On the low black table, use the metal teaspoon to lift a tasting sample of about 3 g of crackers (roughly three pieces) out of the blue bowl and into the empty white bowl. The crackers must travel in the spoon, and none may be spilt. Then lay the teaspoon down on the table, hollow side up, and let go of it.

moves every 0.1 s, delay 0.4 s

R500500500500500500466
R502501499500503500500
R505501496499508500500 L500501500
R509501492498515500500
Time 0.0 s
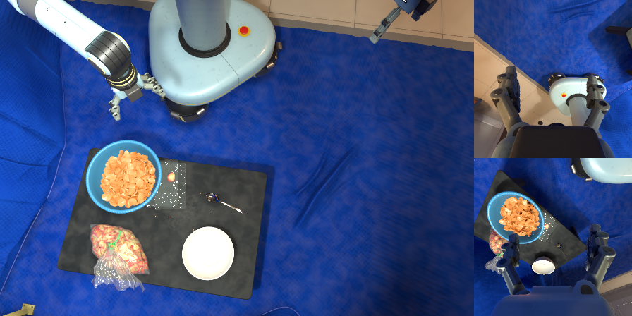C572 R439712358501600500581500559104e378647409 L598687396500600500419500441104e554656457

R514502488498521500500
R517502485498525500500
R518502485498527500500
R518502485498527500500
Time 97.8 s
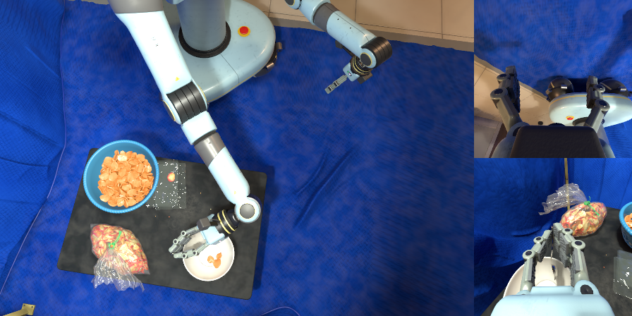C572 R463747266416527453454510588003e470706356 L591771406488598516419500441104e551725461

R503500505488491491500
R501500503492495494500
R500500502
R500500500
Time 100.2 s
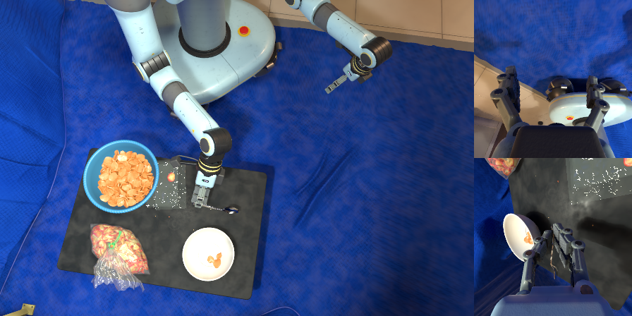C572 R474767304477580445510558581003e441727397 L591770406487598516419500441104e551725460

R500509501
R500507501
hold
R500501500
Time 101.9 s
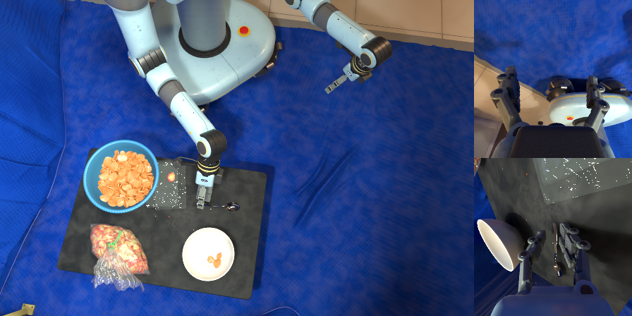C572 R475779306483581445515558580030e438728402 L591771406488598516419500441104e551725461

R505460517
R507455518
R506457517500500501500
R504468513
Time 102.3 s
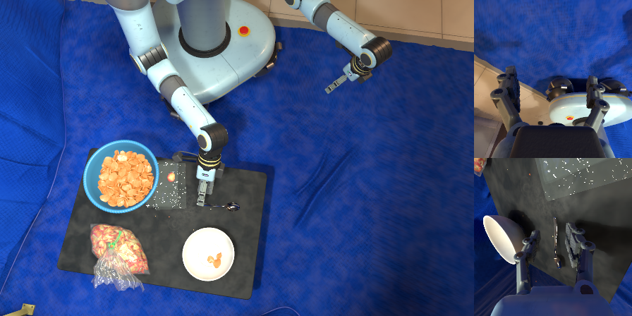C572 R476773310483582445516557581047e439728404 L591771406488598516419500441104e551725460

R502485506
hold
hold
R500500500
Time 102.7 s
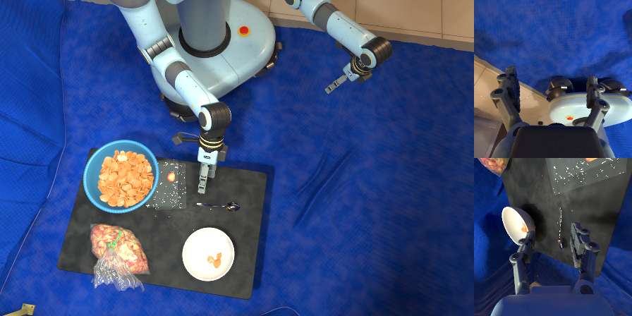C572 R479755317483582445515557581061e444728411 L591771406488598516419500441104e551725460

hold
hold
hold
hold
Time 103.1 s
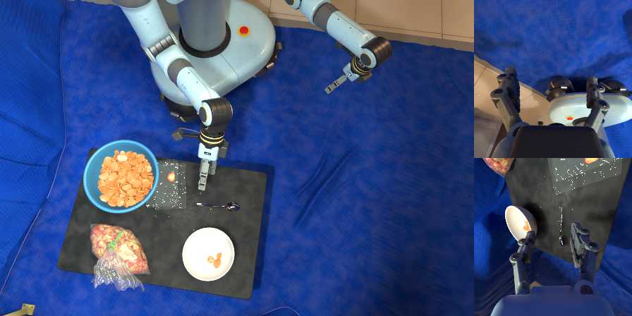C572 R479753318482582445515557581061e446727413 L591771406488598516419500441104e551725460

hold
hold
hold
hold
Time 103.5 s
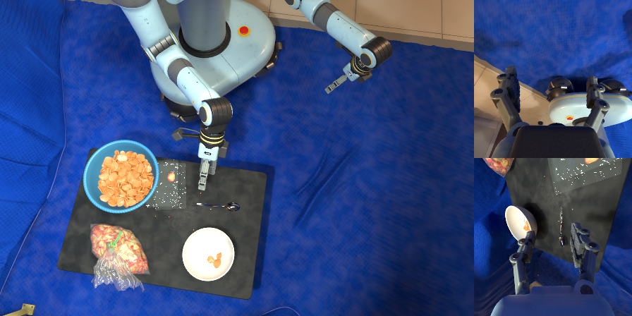C572 R479753318482582445515557581061e446727413 L591771406488598516419500441104e551725461

hold
hold
hold
hold
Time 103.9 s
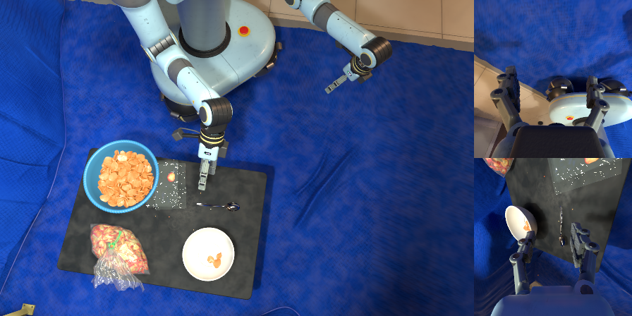C572 R479753318482582445515557581061e446727413 L591771406488598516419500441104e551725461

done
